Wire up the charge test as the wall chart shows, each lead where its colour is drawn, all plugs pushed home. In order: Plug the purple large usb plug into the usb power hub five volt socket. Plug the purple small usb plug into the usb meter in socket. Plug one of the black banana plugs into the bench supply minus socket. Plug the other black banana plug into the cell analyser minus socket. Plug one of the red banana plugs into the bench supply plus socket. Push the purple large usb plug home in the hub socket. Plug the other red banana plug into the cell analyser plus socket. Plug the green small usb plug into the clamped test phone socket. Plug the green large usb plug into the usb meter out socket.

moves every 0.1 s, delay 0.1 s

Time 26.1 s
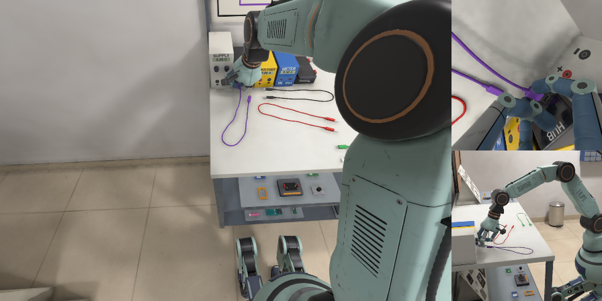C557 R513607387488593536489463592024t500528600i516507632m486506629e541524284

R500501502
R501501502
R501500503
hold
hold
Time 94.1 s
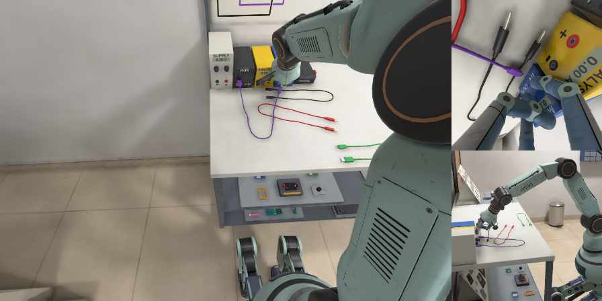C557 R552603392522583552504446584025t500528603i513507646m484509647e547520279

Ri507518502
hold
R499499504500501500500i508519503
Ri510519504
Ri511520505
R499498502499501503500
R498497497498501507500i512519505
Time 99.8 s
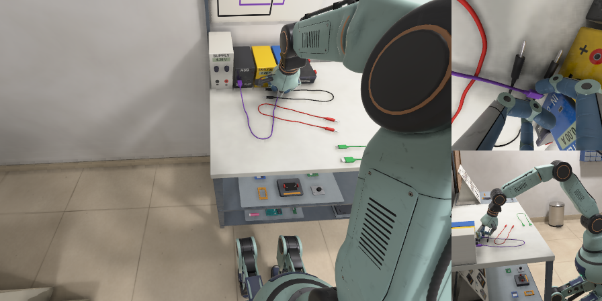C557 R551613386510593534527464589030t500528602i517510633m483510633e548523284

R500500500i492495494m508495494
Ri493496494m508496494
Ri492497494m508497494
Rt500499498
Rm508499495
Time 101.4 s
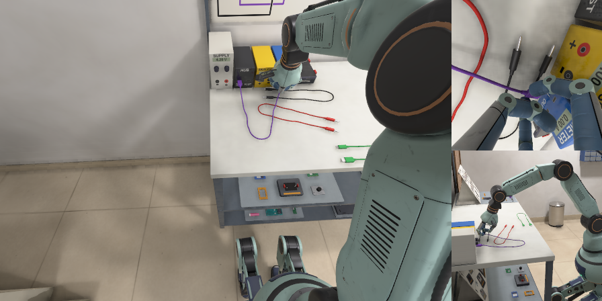C557 R551608386510593535527464589021t500528599i513505629m487505629e548522282

hold
R501499500501496499500
R502498500503492499500
R502498500504488499500
R503497501504486499500
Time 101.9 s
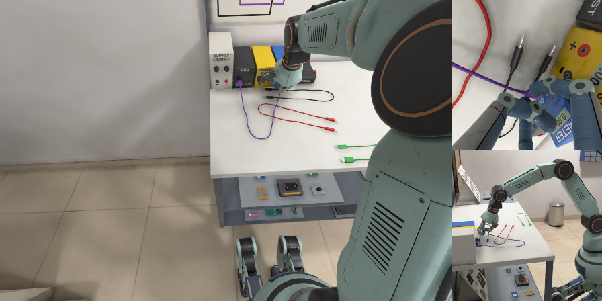C557 R551608387508592539516461590021t500528599i513505629m487505629e549521281

R504496501504486500500
R503497501505486500500
R503497501505487500500
R502497501503490500500
R501499501501495500500
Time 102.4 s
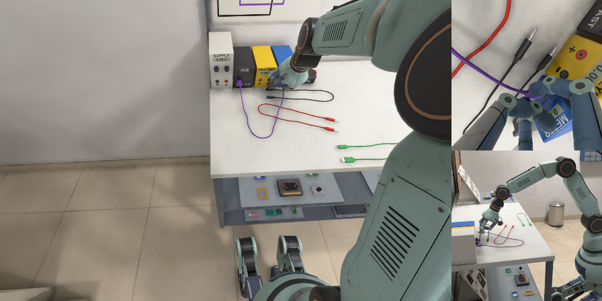C557 R552606387498589546496454589021t500528599i513505629m487505629e551519278

R500500501501498500500
hold
hold
R500501502t500500502
R500502505t500500503
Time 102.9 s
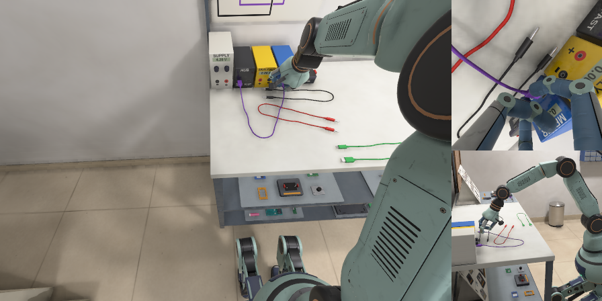C557 R552606388497588547493453588021t500528599i513505629m487505629e551519277

R501502505t500501503
R501501504
R501500502t500500498
R500500502
R500500503
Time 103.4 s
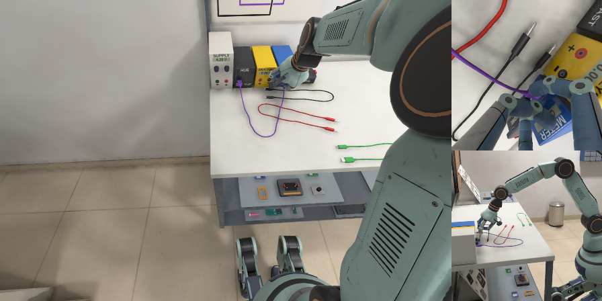C557 R553607390497588547493453588021t500528600i513505629m487505629e551520279

R500500503
hold
hold
R500500501
hold
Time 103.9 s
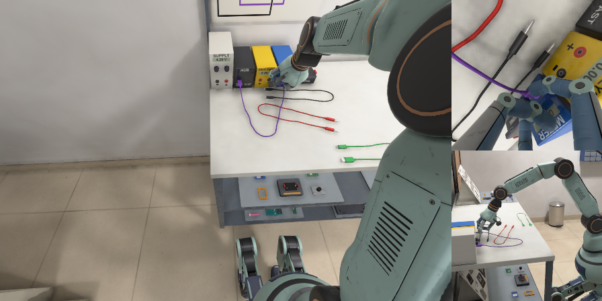C557 R553607391497588547493453588021t500528600i513504629m487504629e551520280

R500500502
R499500502
R500500502
R501500502
R501500502
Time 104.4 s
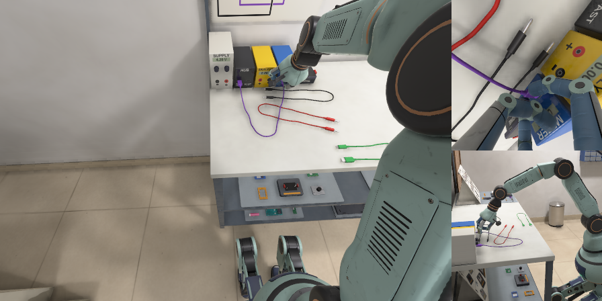C557 R553606391497588547493453588021t500528600i513504629m487503629e551521280

R500500502
hold
hold
hold
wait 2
Rt500500502i508505500m492505500
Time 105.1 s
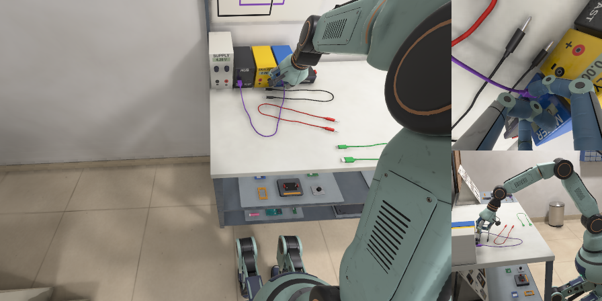C557 R553606392497588547493453588021t500528600i513504629m487503629e551521281

Rt500499500i512510508m488510508
Rt500500499i511511507m489511507
Rt500500499i498502504m502502504
Ri493497502m507497502
Ri493496502m507496502
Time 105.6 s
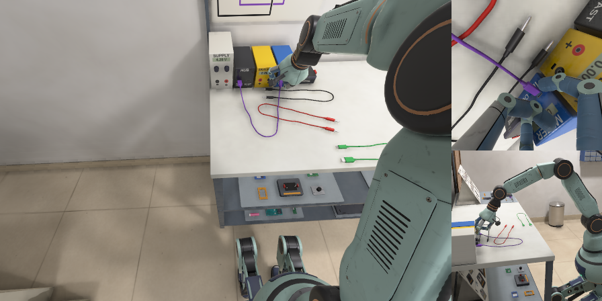C557 R553606392497588547493453588032t500528600i519511635m481511635e551521281

Rt500500501i493496502m507496502
Rt500500502i496497503m505497503
Ri498499503m502499503
Rt500501502i501501504m498501504
Ri502501504m496502505
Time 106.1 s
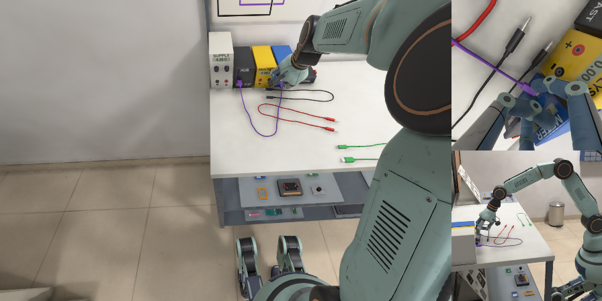C557 R553606392497588547493453588024t500528602i514508640m486508640e551521281

Rt500500498i503501504m496503504
Ri504502504m495503504
Ri504502504m497502503
R499501499501501500500
R498502496504504501500
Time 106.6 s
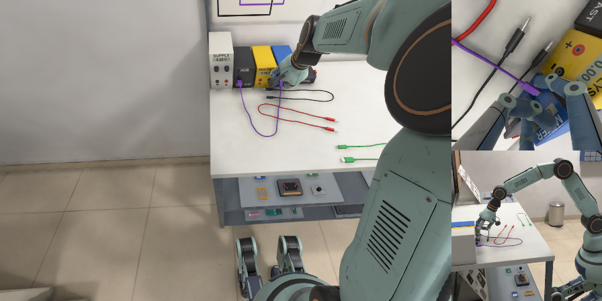C557 R553607391497588547493452588033t500528600i520511646m480511646e551521280

R498502494507507501500t500500501
R499502494508508500500t500500502
R499502495506506500500t500500502
hold
Rt500500501
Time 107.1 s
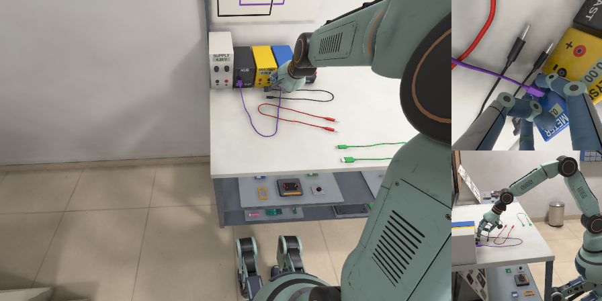C557 R552608389502583556503444583033t500528602i520511647m480511646e550518276

hold
hold
R499500500500503500500
R499500499499505500500
R498499499499505500500
R498499500499505500500
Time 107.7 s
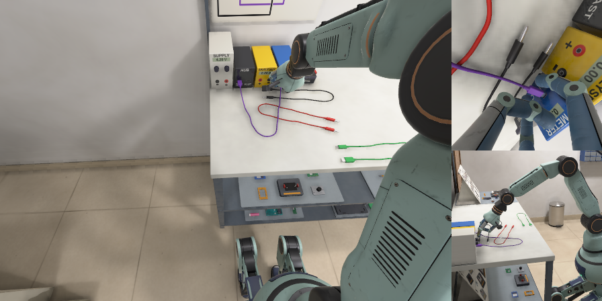C557 R552607389505583556507444583033t500528603i520511647m480511646e550518276

R499499500499504500500
hold
R500500500
hold
Ri492496500m507496501
Ri488493496m511493497
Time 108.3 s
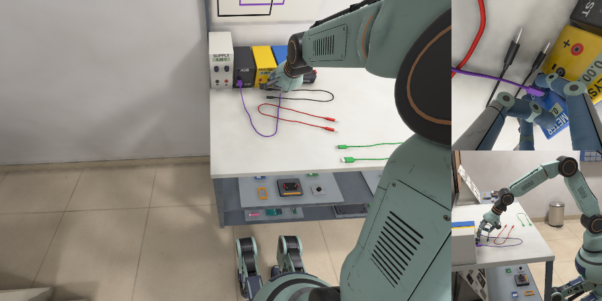C557 R551607389507584555510445583031t500528603i519511647m481511647e549518276

Ri487493496m512493496
Ri487493494m513492494
Ri486494493m514493493
Ri486495492m515495492
Ri486497493m514498493
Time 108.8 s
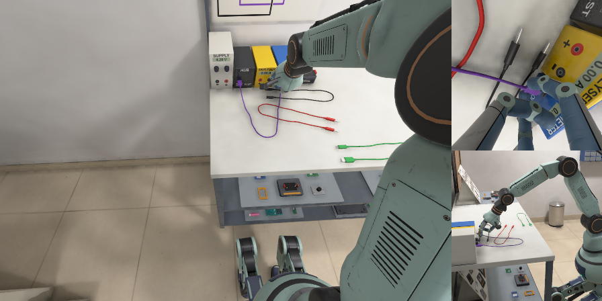C557 R551607389507584555510445583018t500528603i511502644m488502644e549518276

Rt500500498i486499493m514499493
hold
Rt500500498
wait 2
R501499500499497500500
R502498500497494500500
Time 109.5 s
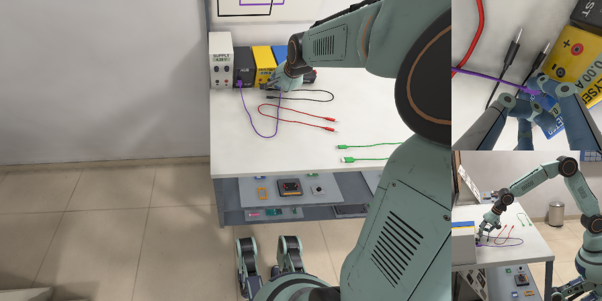C557 R551607389506584554510445583018t500528600i511502644m489502644e549518276

R503498500496493500500
R503497501496493500500
R503498501496493500500
R502498501496493500500
R501499500
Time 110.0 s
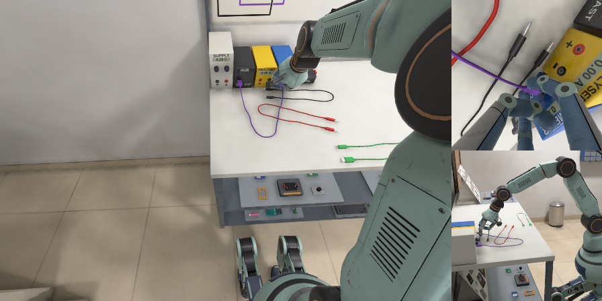C557 R553606389499588548497452588018t500528600i511502644m489502644e551519278

hold
hold
hold
R500500501
R500500502
R500500503
